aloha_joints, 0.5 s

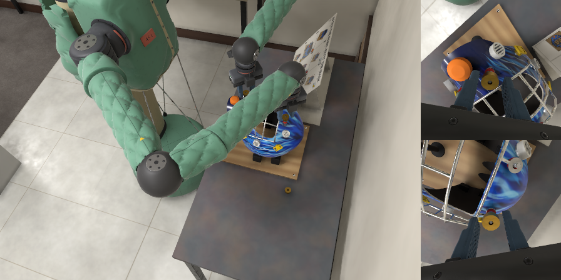R joints 96 39 -97 111 92 -85 120, 718 -92 1010, 0 0 -100, 74 67 0, 34. L joints 95 27 -95 126 -89 85 -127, 547 -40 1010, 0 0 -100, 70 71 0, 34. Torso joints 676. Base. Camera 880 -822 2044, -30 44 -85, 90 43 -10
[1.655, 0.478, -1.659, 2.191, -1.548, 1.491, -2.208, 0.31, 1.669, 0.675, -1.691, 1.933, 1.609, -1.485, 2.088, 0.31, 0.676, 0.000, 0.000, 0.000]

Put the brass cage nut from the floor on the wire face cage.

[1.727, 0.508, -1.613, 2.208, -1.451, 1.521, -2.158, 0.44, 1.714, 0.667, -1.666, 1.885, 1.685, -1.525, 1.891, 0.44, 0.672, 0.000, 0.000, 0.000]
